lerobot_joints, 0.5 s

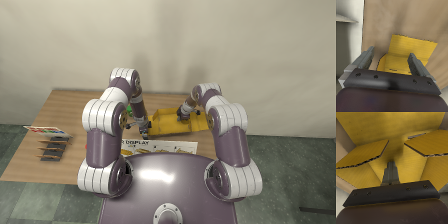R joints -9 67 36 55 37 26 -122, 473 -66 18, -3 26 -97, -99 -12 0, 0. L joints -6 53 36 94 2 -3 -78, 364 158 47, 0 0 -100, 99 13 0, 94. Torso joints 855. Base. Camera 5 3 915, 51 1 -86, 3 -100 0
{"right_j1.pos": -8.8, "right_j2.pos": 67.0, "right_j3.pos": 35.9, "right_j4.pos": 55.2, "right_j5.pos": 36.5, "right_j6.pos": 25.9, "right_j7.pos": -121.8, "right_grip.pos": 0, "left_j1.pos": -6.0, "left_j2.pos": 52.8, "left_j3.pos": 36.2, "left_j4.pos": 94.1, "left_j5.pos": 1.7, "left_j6.pos": -3.1, "left_j7.pos": -78.5, "left_grip.pos": 100, "t1.pos": 855.0, "forward.pos": 0.0, "left.pos": 0.0, "turn_left.pos": 0.0}

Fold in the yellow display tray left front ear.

{"right_j1.pos": -8.8, "right_j2.pos": 68.9, "right_j3.pos": 35.6, "right_j4.pos": 53.7, "right_j5.pos": 36.9, "right_j6.pos": 25.9, "right_j7.pos": -122.2, "right_grip.pos": 0, "left_j1.pos": -10.0, "left_j2.pos": 54.3, "left_j3.pos": 34.0, "left_j4.pos": 93.7, "left_j5.pos": 6.3, "left_j6.pos": -1.9, "left_j7.pos": -79.0, "left_grip.pos": 100, "t1.pos": 854.1, "forward.pos": -0.1, "left.pos": 0.0, "turn_left.pos": 0.0}
